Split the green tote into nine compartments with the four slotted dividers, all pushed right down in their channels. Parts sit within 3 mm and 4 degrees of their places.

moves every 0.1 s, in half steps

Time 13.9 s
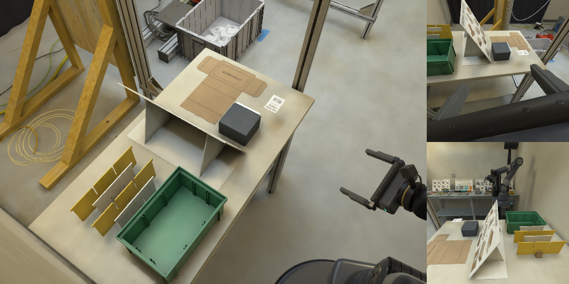C557 R590707361442546568558464573110e586648254

R500500502
B503498500
B511491500
B522483500
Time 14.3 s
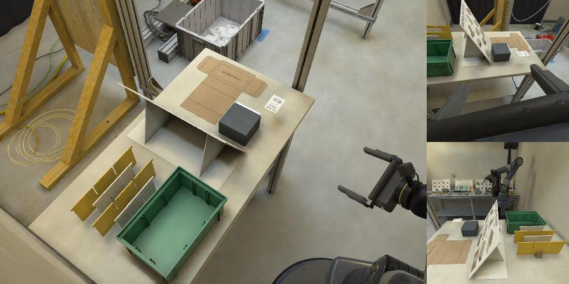C557 R589706363442545568558464573110e584648256

B532475500
B540469500
B546464500
B548463500
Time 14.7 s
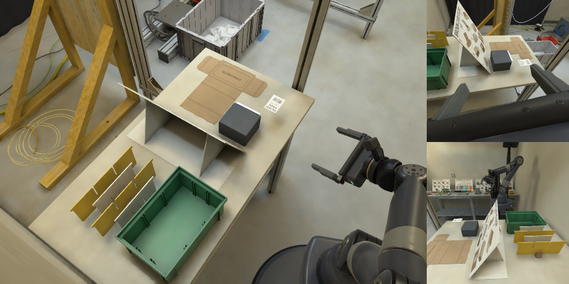C557 R573707381442546568558464573110e571648271

R500500500 B548463501
B545465501
B539469500
B532475500
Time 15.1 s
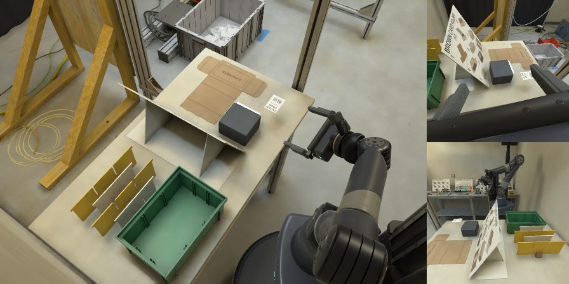C557 R557707399442546568558464573110e554648289

B522483500
B511492500
hold
hold
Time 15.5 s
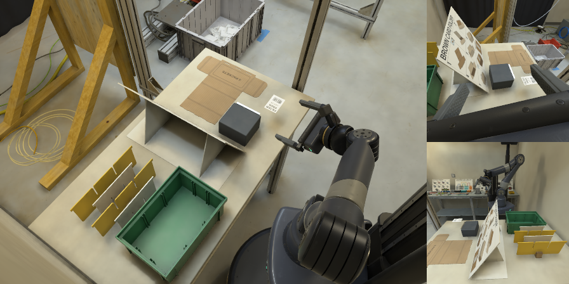C557 R553707402442546568558464573110e549648295

hold
hold
R482502502496486503460
R464504502491472505460
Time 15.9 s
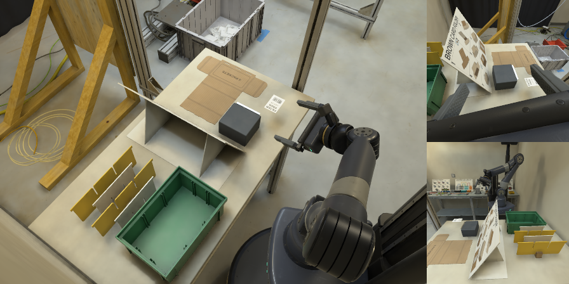C557 R551707402437546562553467578110e551647296

R451504502489464505460
R446502497487464504500
R440500495487462504500
R436498494489462505500
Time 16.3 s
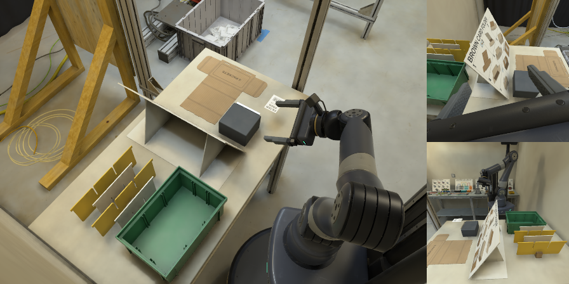C557 R540707402423549542534475591101e562641306

R428498493489462505460
R421498488490464503460
R413500483492464499460
R408500480492462499460
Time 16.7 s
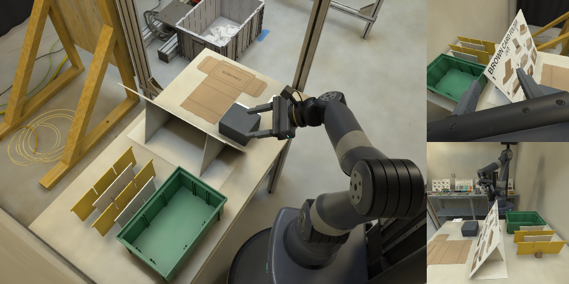C557 R524707399415550516507482598065e571637316

R400502476492462497463
R393506471495462495500
R392508464495466495500
R392512460495468495500
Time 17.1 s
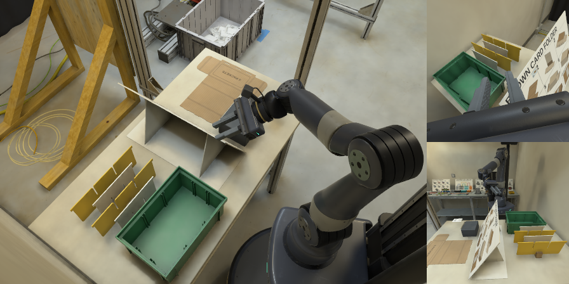C557 R498709392417554486476488596028e574635330

R398518459497470494500
R400524459499472494500
R400528459499472494500
R402534460499474494500
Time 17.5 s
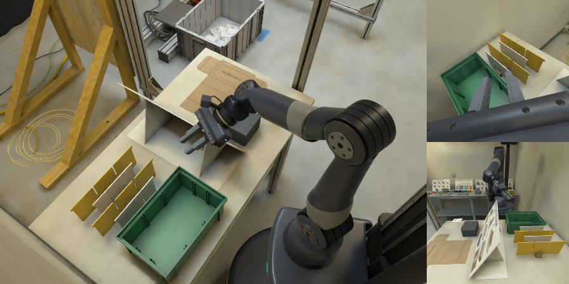C557 R476714383425558468455491589028e566636343

R404542460499474494500
R408546462501476494500
R410550465501476494500
R414554465499476494500
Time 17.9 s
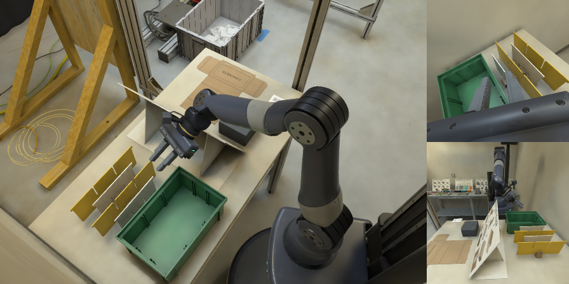C557 R456725375436562455439494579028e550640355

R413560467499476496500
R413562469499478496500
R415564471499478496500
R417564474496478498500
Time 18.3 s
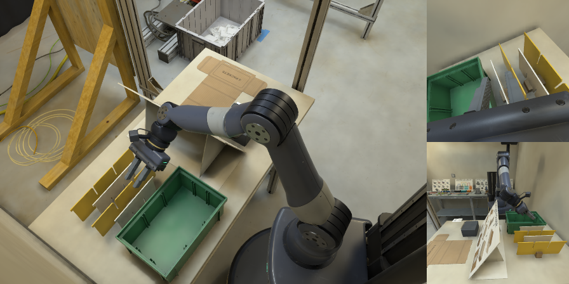C557 R438738368447563443425498567028e529651364

R422560476496478500500
R432550479496480500500
R452534484498486500500
R473518491498492500500
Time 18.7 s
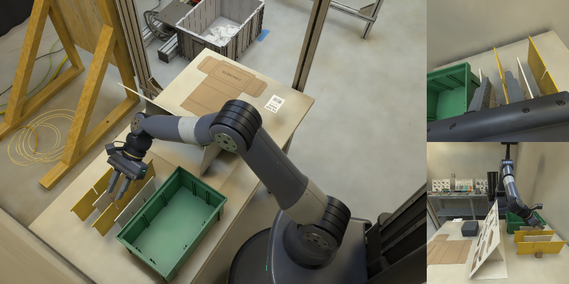C557 R425748364456563436418500557028e513665368

R490506497
hold
hold
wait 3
R502496500
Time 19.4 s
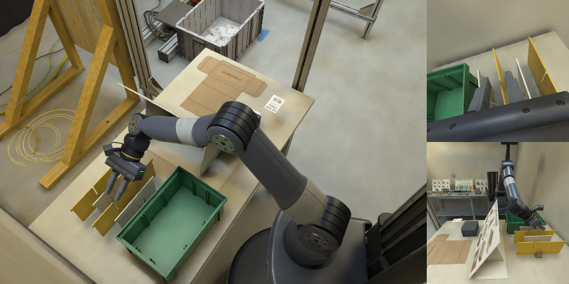C557 R424749364457562435417501556028e511667368

R504494500
hold
R502498500
hold
R502502500
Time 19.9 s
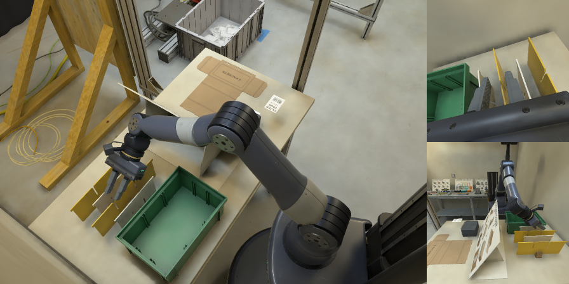C557 R424748364457562435417501556028e511666368

R507518505502500502500
R511534509
R507540509
R503540504
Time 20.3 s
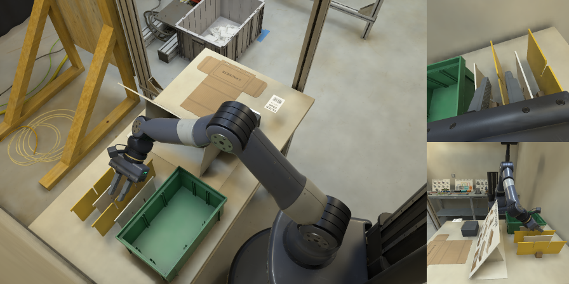C557 R425755365456562435417500556028e510669370

R502534500
R502528500
R502516500
hold
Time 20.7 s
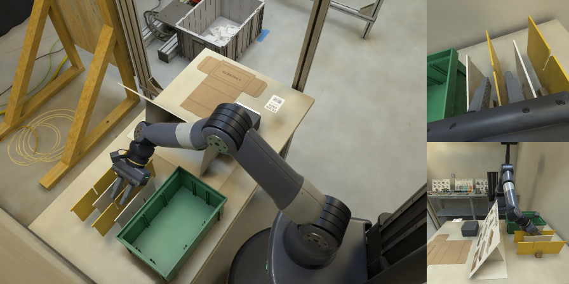C557 R425761365456562435417500556028e508672371

hold
R502498498500500500472
hold
hold
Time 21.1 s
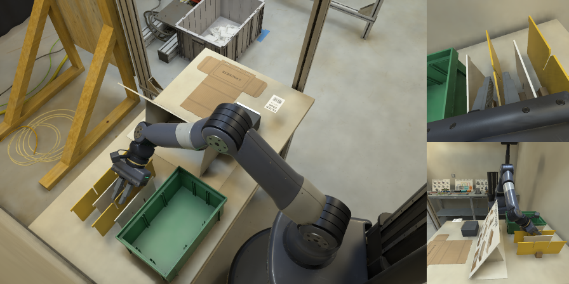C557 R425761365456562435417500556015e508672371

hold
hold
hold
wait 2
R502476500
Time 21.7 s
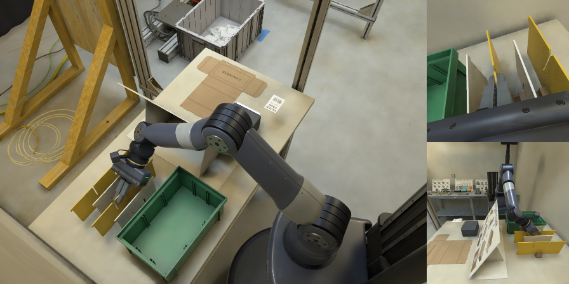C557 R425761365456562435417500556003e508672371

R502450500
R502422500
R502408500
R502396498
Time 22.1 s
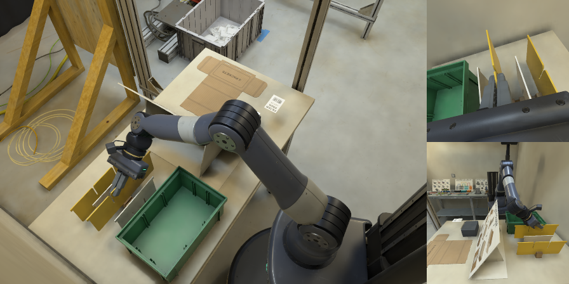C557 R425746365456562435417499556003e513665368

R506396497
R526406487
R550422474
R571448460
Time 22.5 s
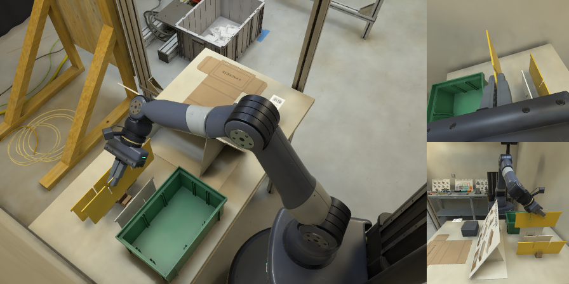C557 R428728363456562436417499556003e523655363

R586474454500502500500
R591492451
R593496449498502500500
R591500451498502498500
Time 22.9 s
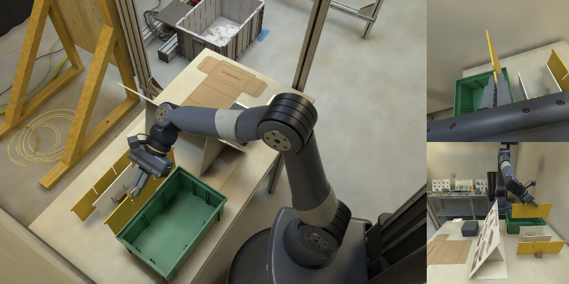C557 R449723352454562436418499558003e538644354

R593504451500502498500
R589514453
R576526459500502500500
R550532474
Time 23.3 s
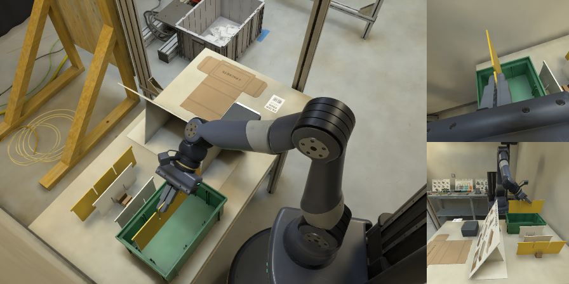C557 R467726342453562437419500559003e552638347

R526532487
R508520497
R502508500
R502500502500500498500
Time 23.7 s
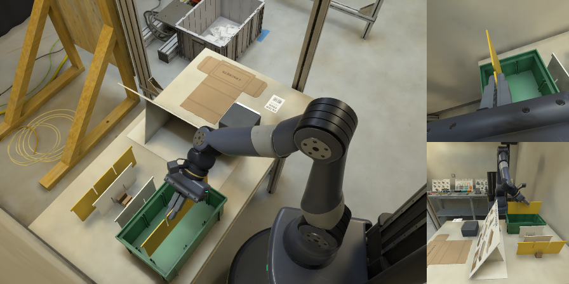C557 R470731340453562437419500559003e552638347

hold
R500498500
R500500500
R500512498
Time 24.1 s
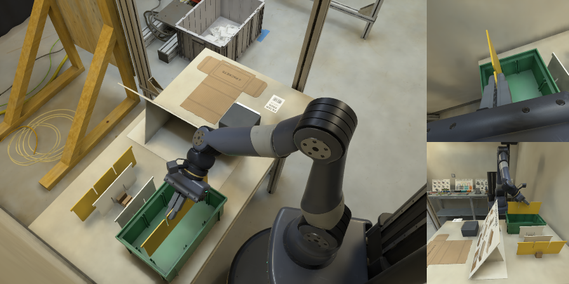C557 R470731340454562437419500559003e552638347

R500522496500500502500
R500526496
R500526500
R500524500
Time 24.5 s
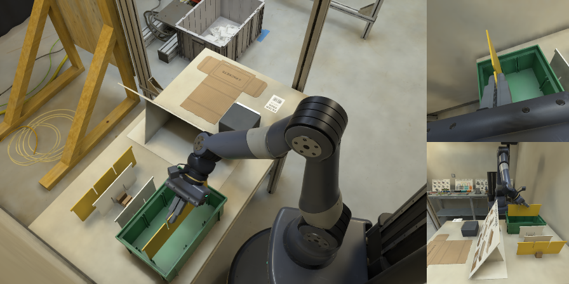C557 R470736339453562437419500559003e548639349

R502524500
R502534500
R500542500
R500550500
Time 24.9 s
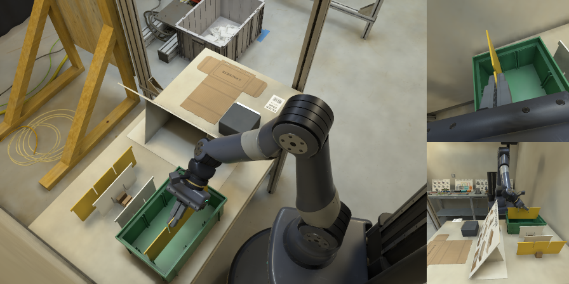C557 R470745339453562437419500559003e543641351

R502554500
R502556502
R502556502
R502548500
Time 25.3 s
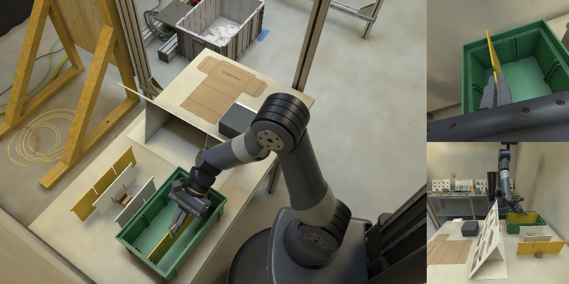C557 R470757339453562436419500559003e533647357

R502538500
R502528500
R500520500
R502510500
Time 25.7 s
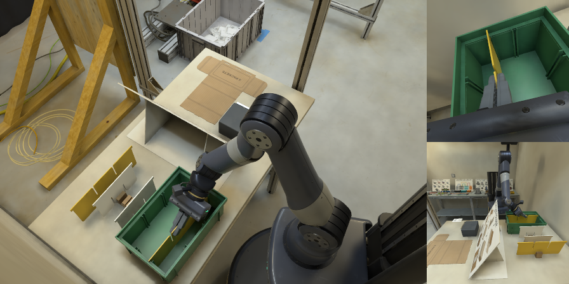C557 R470762339453562437419500559003e528650360

hold
hold
R502506500500500500526
hold
hold
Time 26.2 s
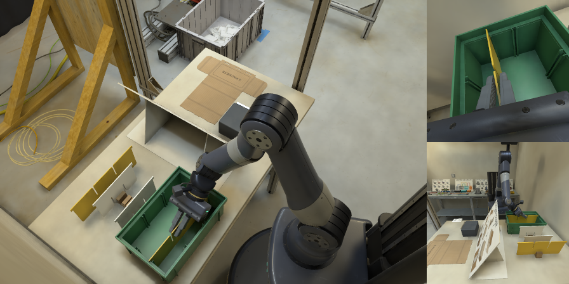C557 R470763339454562437419499559015e528650359

R500502500
hold
hold
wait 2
R500478498
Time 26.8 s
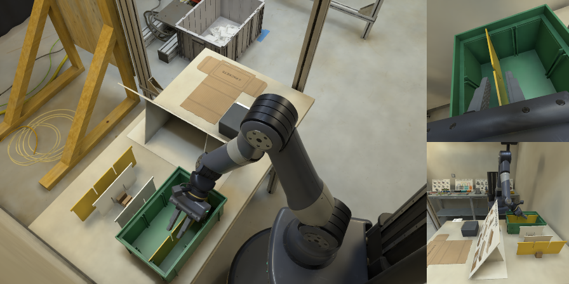C557 R470763340454563438419499559029e528650359

R498452500
R489422505
R476412515498498502500
R450426530
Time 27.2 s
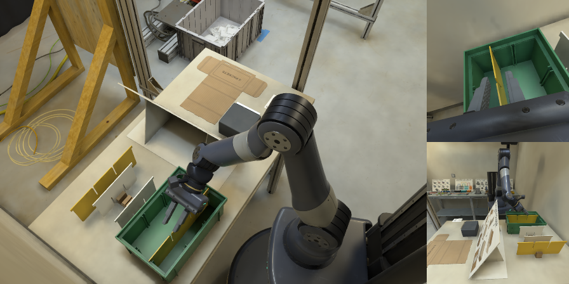C557 R467749341454562437419499559029e537644355

R424452545
R411478553498498500500
R407492555
R407500555
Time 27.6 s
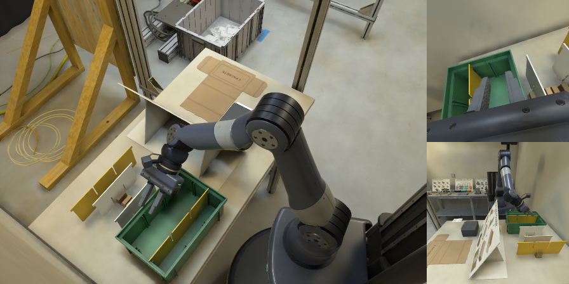C557 R449743352455562436418500558029e530649359

R407500555500500502500
R409500555500498502500
R409500555
R409500555
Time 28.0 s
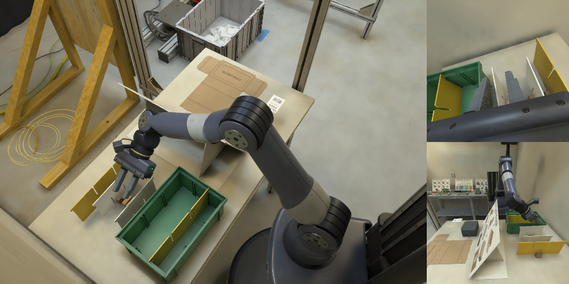C557 R429743364456562435417500556029e517661367

R407500555498500502500
R413508550
R422518545
R446526532500500502500
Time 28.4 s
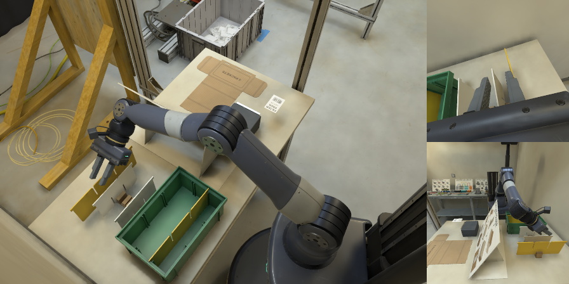C557 R410745375456561434417501556029e504679374

R472528517
R489516505
hold
hold
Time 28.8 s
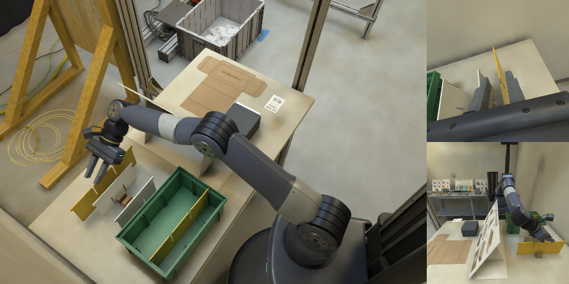C557 R406749377456561434417500556029e501686376

R502498500
R502502500
R502516500502500500500
R502532498
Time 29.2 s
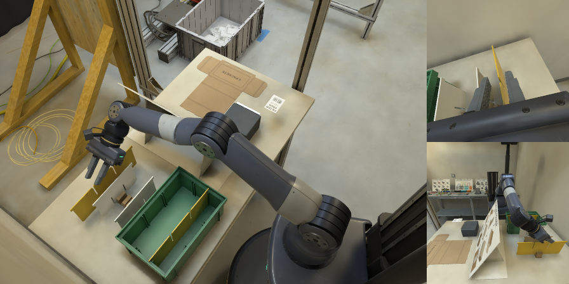C557 R406751377455561434417500556029e501686376

R502536498
R504534500
R504530500
R502524500
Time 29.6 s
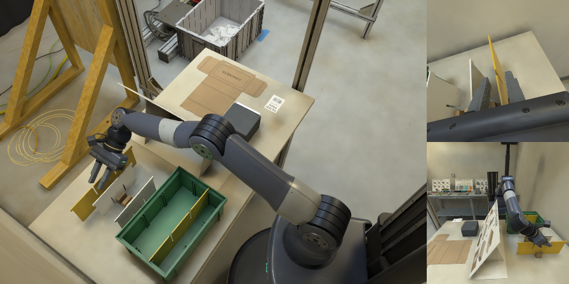C557 R406758377455561435417500556029e499690377

hold
R502504498
R502498498
R502498500500500500471
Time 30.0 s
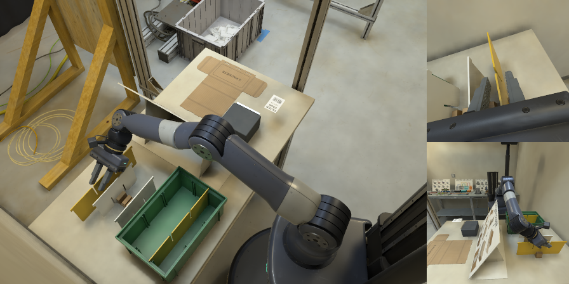C557 R406760377455561435417500556028e499691377

hold
hold
hold
hold
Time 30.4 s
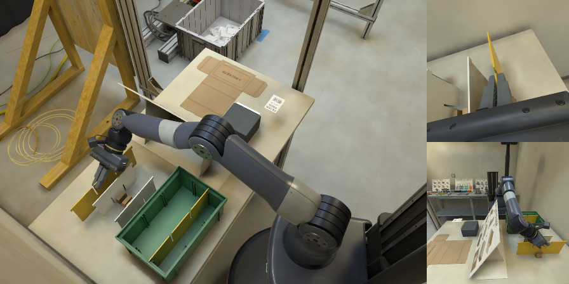C557 R406760377456561435417500556003e499691377

hold
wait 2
R500476498
R500452498
R502426500
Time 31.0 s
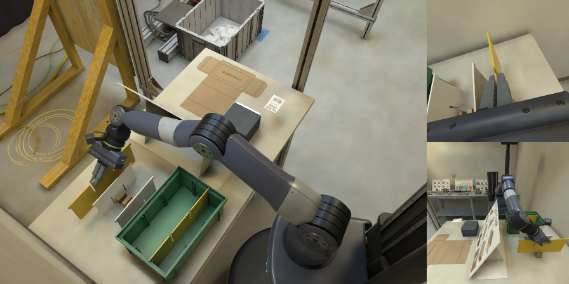C557 R406754377456561435417500556003e500688377

R502410500
R502396500
R506396497
R524404487
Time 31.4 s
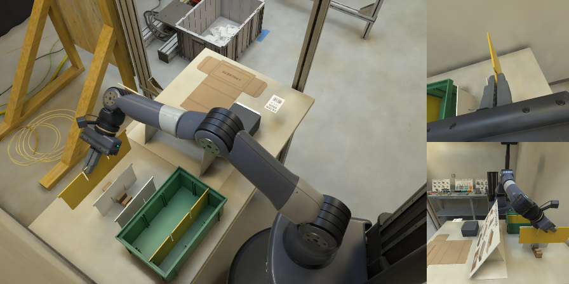C557 R406735377455561435417500556003e504680375

R543418475
R563444463
R578472457500500500500
R589488453500502500500
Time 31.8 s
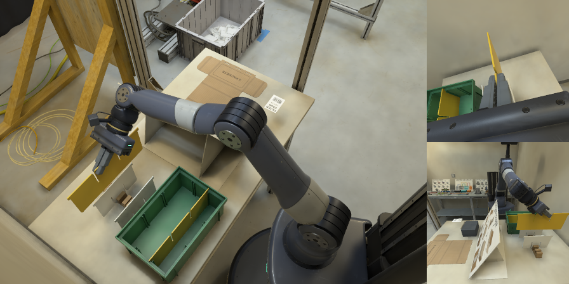C557 R421723369454561435418499557003e515663368

R589496453
R591500449500502498500
R591498449
R591498451500502500500
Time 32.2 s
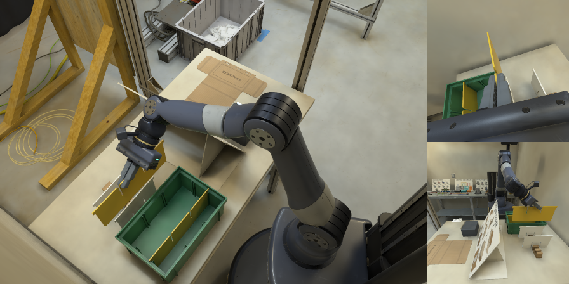C557 R440723358453561436419499559003e530649359

R591504451
R584516454
R571528460498500498500
R545534475
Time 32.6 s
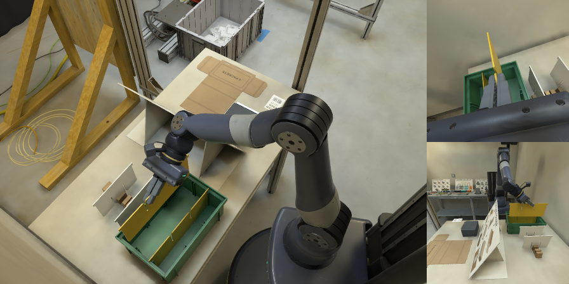C557 R457727348453560436420500559003e543642352

R522532489
R508520497
hold
hold
hold
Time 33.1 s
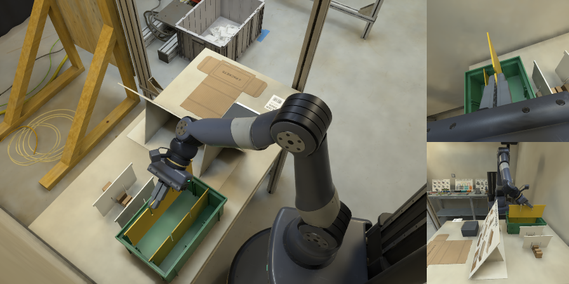C557 R458731347453561436419500559003e542642353

R500512500502500500500
R502524500
R502528498
R502524500
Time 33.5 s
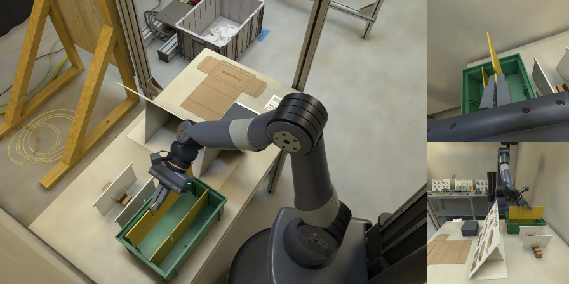C557 R458735347453561436419500559003e540643354

R502522500
R502526500
R502534500
R500544500
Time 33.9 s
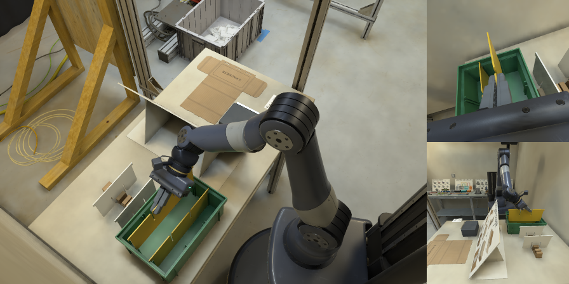C557 R458741347453561436419500559003e537645356

R500550502
R502554500
R502554500
R502554500
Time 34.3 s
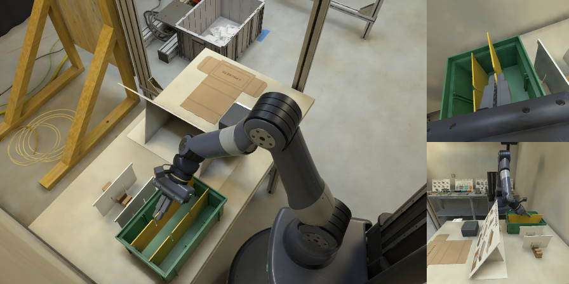C557 R458753347453561436419500559003e529650360

R502546500
R502536500
R502526500
R502520500
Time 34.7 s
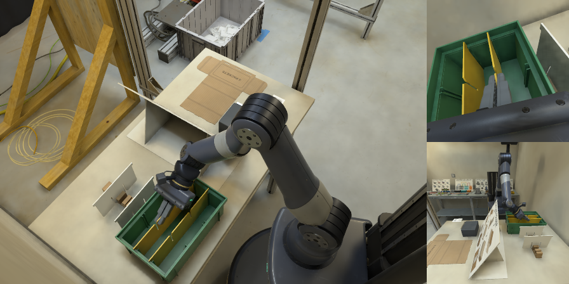C557 R458761347453561436419500559003e524654363

hold
R502506500
hold
hold
R502506500500500500526
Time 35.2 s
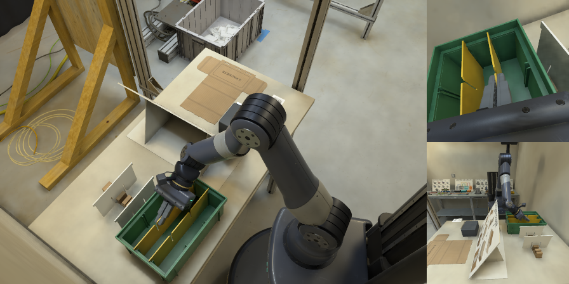C557 R458762347453561436419500559003e524654363

hold
hold
hold
hold
